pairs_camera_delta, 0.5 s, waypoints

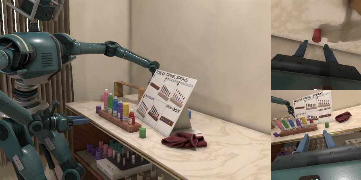R -226 129 1324, 83 -3 55, 55 16 -82, 45. L 192 34 1990, 36 86 37, -52 -15 84, 52. Base. Camera 497, 0 -98 -20

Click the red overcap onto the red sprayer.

L: position x=+1 y=+49 z=+12 rotation rx=+0.0 ry=+0.0 rz=+0.0 | base forward=+0 left=+0 turn_left=+0.0
